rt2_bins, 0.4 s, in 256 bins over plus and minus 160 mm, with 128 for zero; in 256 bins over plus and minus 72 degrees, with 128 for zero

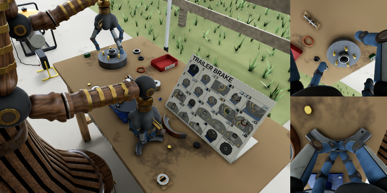R 378 -313 31, 0 0 -100, -70 72 0, 10, tips 0 -15 178, 12 -3 178, -2 14 179, -15 2 178. L 526 233 198, 0 0 -100, -100 1 0, 113, tips 0 66 179, 146 0 158, 0 -66 179, -144 0 159. Base. Camera 22 -794 797, 45 60 -66, 81 -59 0

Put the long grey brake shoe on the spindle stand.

0 128 128 128 128 128 128 220 128 118 129 139 129 129 129 137 128 119 127 128 128 128 128 128 128 128 107 128 128 128 128 128 128 128 128 128 128 128 128 128 128 128
